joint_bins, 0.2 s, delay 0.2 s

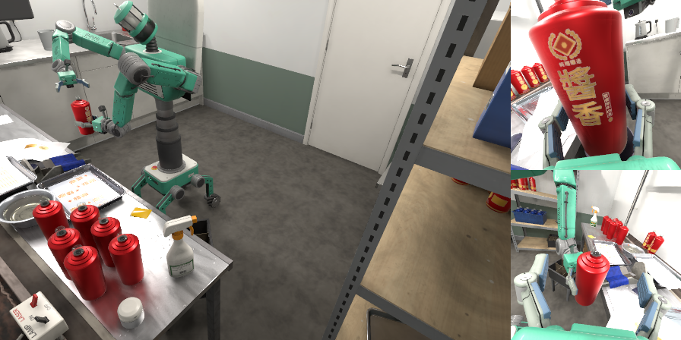R joints 123 48 51 121 51 -18 47, 467 -67 1051, 20 96 -17, 98 -21 0, 115. L joints 118 10 20 116 -66 68 -6, 490 12 914, 38 -93 0, -93 -38 0, 75. Torso joints 231. Base. Camera 1021 1516 1622, -65 -50 -57, -64 77 7

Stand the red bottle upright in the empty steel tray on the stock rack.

107 116 150 120 137 143 115 149 128 128 128 128 128 128 128 145 128 128 128 128
